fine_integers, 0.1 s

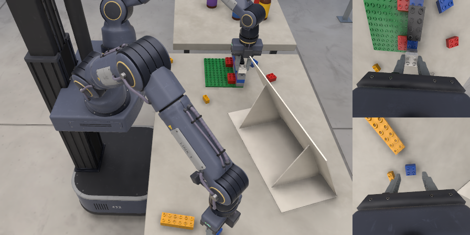R 429 -573 58, 0 0 -100, 63 77 0, 56. L 567 59 96, 0 0 -100, 100 0 0, 30. Base. Camera 328 -894 851, -2 67 -75, 100 3 0
42933,-57290,5761,10558,29586,70,5635,56687,5890,9597,-22154,-22248,-55,3035,0,0,0

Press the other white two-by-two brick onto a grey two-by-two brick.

42950,-57282,5772,10559,29585,66,5635,56777,5808,9477,-22144,-22260,-54,0,6,2,-4
